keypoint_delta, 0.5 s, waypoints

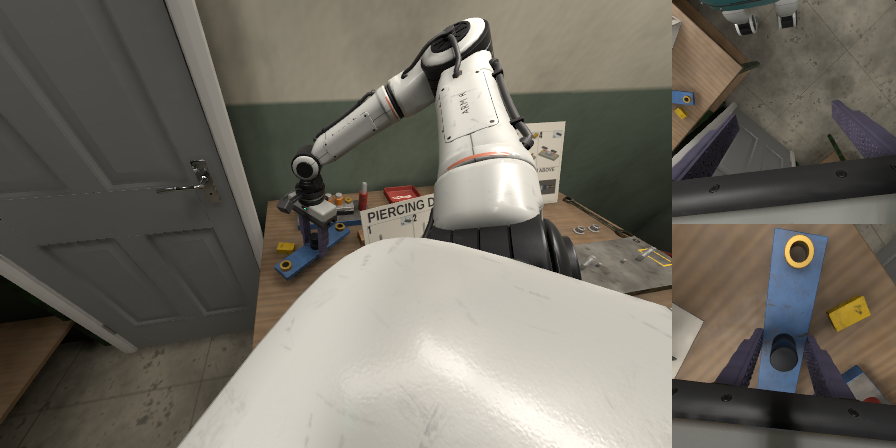R -60 472 450, 0 100 -1, -73 0 68, 56. L -295 24 -11, 0 100 0, -47 0 -88, 128. Base. Head -62 40. Camera 515, 0 65 76, 100 0 0

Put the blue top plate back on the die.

R525371634464500490537499512 L500500498500500501500500501 B500500500 E501500
